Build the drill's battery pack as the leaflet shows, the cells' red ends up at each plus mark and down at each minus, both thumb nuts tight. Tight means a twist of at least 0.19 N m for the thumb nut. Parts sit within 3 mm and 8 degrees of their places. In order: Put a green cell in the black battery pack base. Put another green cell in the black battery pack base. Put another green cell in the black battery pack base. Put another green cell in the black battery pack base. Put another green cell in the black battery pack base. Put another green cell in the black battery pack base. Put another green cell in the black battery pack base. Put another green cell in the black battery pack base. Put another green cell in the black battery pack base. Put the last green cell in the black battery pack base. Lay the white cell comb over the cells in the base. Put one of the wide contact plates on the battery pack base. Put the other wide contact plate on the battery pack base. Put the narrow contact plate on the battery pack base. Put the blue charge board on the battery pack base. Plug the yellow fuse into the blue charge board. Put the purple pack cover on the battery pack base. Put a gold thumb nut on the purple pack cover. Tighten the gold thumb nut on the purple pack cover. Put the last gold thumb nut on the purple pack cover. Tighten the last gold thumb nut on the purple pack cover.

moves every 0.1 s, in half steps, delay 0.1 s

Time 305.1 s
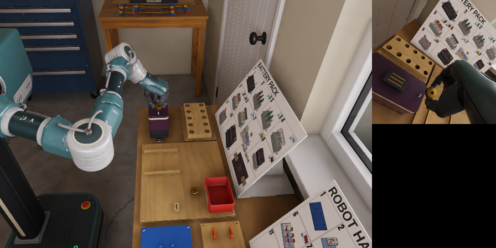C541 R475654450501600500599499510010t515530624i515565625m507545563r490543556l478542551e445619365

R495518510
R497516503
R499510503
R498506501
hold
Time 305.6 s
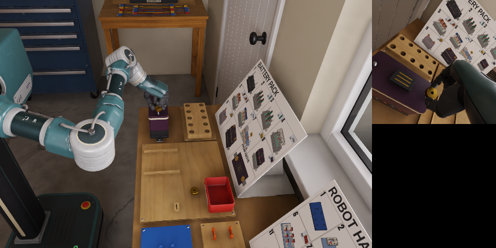C541 R475658452501600500599499510010t515530624i515565625m507545563r490543556l478542551e445622367

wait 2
R498500501499500498500
R496500501499500496500
R496502499499500496500
hold
R496502501
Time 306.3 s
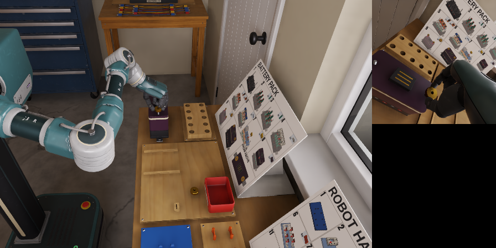C541 R475659452503600499599497510010t515530624i515565625m507545563r490543556l478542551e445622367

hold
R497502503
hold
R498502501
R498502501
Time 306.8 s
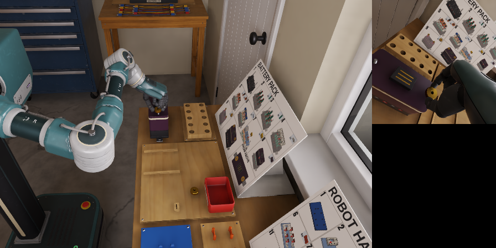C541 R475659452503600499599497510010t515530624i515565625m507545563r490543556l478542551e445623367

R496502501
R496502501
hold
R499502503
R499504503
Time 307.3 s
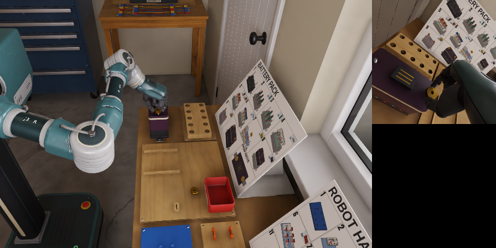C541 R474660452503600499599497510010t515530624i515565625m507545563r490543556l478542551e445623367

R498504501
R498502501
R496502501
R496504501
R498498501
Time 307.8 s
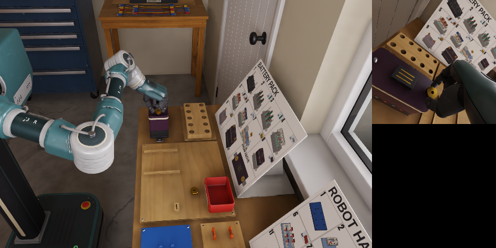C541 R475661452503600499599497510010t515531623i515566625m507545563r490543556l478542551e445624367

R498498501
hold
Rt500505499i501491498
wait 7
R498502501
hold
hold
R498504501
hold
R499504503
R498500501
hold
hold
